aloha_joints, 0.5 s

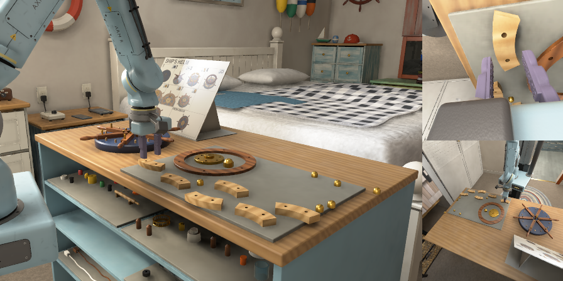R joints -12 31 6 126 -16 27 -89, 443 117 52, 0 -1 -100, 96 29 0, 36. Torso joints 505. Base. Camera 95 -767 332, 51 82 -25, 85 -53 1
[-0.214, 0.534, 0.107, 2.205, -0.272, 0.479, -1.547, 0.50, 0.505, 0.000, 0.000, 0.000]

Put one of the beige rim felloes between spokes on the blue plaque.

[-0.220, 0.587, 0.101, 2.211, -0.260, 0.410, -1.516, 0.50, 0.505, 0.000, 0.000, 0.000]
